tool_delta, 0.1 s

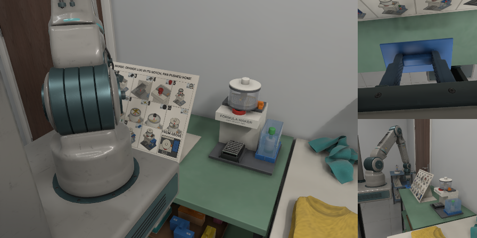R -250 471 833, 0 100 0, 89 0 -46, 44. Base. Camera 582, 0 47 88, 100 0 0

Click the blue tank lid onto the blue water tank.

R502543477499500490491 B500500500
